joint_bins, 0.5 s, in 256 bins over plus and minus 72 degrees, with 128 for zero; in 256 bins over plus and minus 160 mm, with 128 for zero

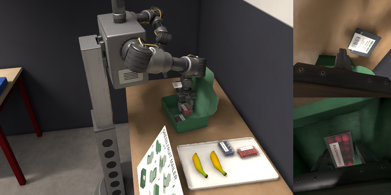R joints 66 -13 -118 62 -60 -11 77, 433 52 804, 0 0 -100, 100 1 0, 72. L joints 82 41 -117 134 -70 -38 90, 369 269 952, 20 0 -98, 98 0 20, 0. Torso joints 881. Base. Camera -151 -1258 1835, 20 81 -55, 96 -27 -5

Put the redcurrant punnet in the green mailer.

136 131 132 142 122 128 140 161 127 128 128 128 128 128 127 0 130 128 128 128
